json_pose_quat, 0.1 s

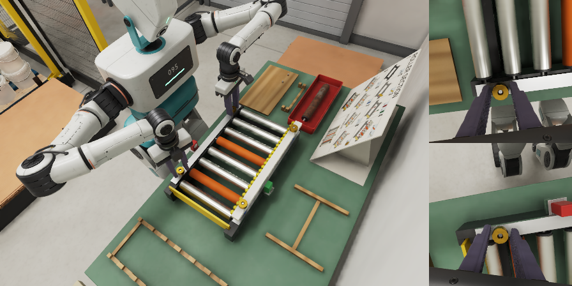R 315 -219 87, 0 0 -100, 30 95 0, 35. L 308 111 86, 1 0 -100, 3 -100 0, 35. Base. Camera 750 -465 885, -41 41 -81, 80 60 -10
{"right": {"position": [0.315, -0.219, 0.087], "rotation": [0.000, 0.151, 0.989, -0.002], "gripper": 0.035}, "left": {"position": [0.308, 0.111, 0.086], "rotation": [0.002, -1.000, -0.015, -0.003], "gripper": 0.035}, "base": [0.000, 0.000, 0.000]}

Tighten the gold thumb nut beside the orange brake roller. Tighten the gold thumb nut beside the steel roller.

{"right": {"rotation": [0.001, -0.071, 0.997, -0.002]}, "left": {"rotation": [-0.002, -0.971, -0.237, -0.002]}}
